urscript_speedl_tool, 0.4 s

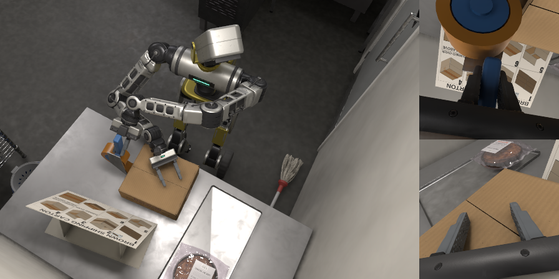R -53 1454 511, 41 39 -82, -89 0 -45, 62. L -261 1331 583, -32 64 -70, 92 5 -39, 22. Base. Camera 1562, 7 90 44, 100 -7 0

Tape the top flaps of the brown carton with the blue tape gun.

speedl(in_tool([0.000, 0.000, 0.000, 0.00, 0.00, 0.00]), a=5) # right
rq_move(112) # right
speedl(in_tool([-0.046, 0.007, -0.039, 0.02, 0.00, -0.03]), a=5) # left
rq_move(227) # left
set_base([0.000, 0.000, 0.000])
